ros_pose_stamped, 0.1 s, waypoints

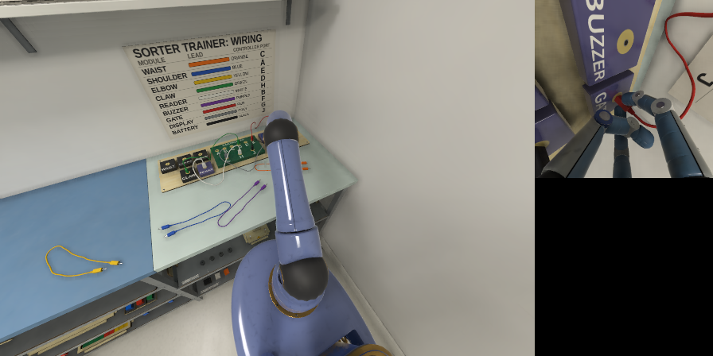R 766 -320 45, 68 -35 -64, 55 -34 77, 16, tips 0 28 101, 11 -1 144, -10 -1 143. Base. Camera 9 117 654, 57 -28 -77, -44 -90 0
pose: {position: {x: 0.7659, y: -0.3199, z: 0.0448}, orientation: {x: 0.785, y: 0.452, z: 0.228, w: 0.357}}
gripper: {position: 0.0163}
thumb: {thumb_x: 0.0000, thumb_y: 0.0278, thumb_z: 0.1010}
index: {index_x: 0.0110, index_y: -0.0011, index_z: 0.1440}
middle: {middle_x: -0.0096, middle_y: -0.0006, middle_z: 0.1433}
base: {forward: 0.0000, left: 0.0000, turn_left: 0.000}

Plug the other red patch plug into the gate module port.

pose: {position: {x: 0.7656, y: -0.3207, z: 0.0453}, orientation: {x: 0.785, y: 0.452, z: 0.228, w: 0.357}}
gripper: {position: 0.0121}
thumb: {thumb_x: 0.0000, thumb_y: 0.0278, thumb_z: 0.1000}
index: {index_x: 0.0172, index_y: 0.0027, index_z: 0.1430}
middle: {middle_x: -0.0154, middle_y: 0.0033, middle_z: 0.1423}
base: {forward: -0.0001, left: -0.0002, turn_left: 0.000}
